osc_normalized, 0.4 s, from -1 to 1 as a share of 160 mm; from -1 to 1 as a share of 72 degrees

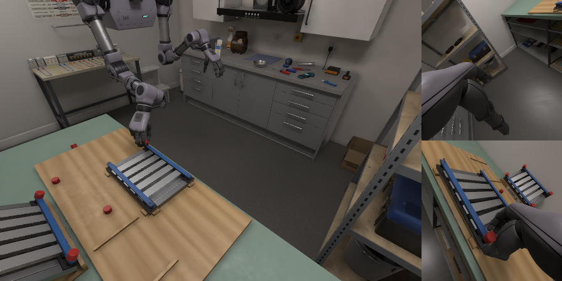R 537 -335 68, -1 0 -100, 50 -87 0, 32, tips 15 23 124, 23 70 125, 5 70 125, -11 40 65, -27 38 58. L 410 260 214, 0 0 -100, -100 0 0, 96, tips 15 12 123, 26 -105 124, 5 -106 125, -16 -106 122, -40 -102 103. Base. Camera 1247 -706 634, -52 61 -60, 75 66 2

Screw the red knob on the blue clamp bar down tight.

[-0.009, -0.001, -0.001, -0.003, 0.000, 0.668, 0.33, 0.000, 0.000, 0.000, 0.000, 0.000, 0.000, 0.000, 0.000, 0.000, 0.000, 0.000, 0.000, 0.001, -0.001, 0.007, 0.000, 0.000, 0.000, 0.000, 0.000, 0.000, -1.00, 0.000, 0.000, 0.000, 0.000, 0.000, 0.000, 0.000, 0.000, 0.000, 0.000, 0.000, 0.000, 0.000, 0.000, 0.000, 0.000, 0.000, 0.000]
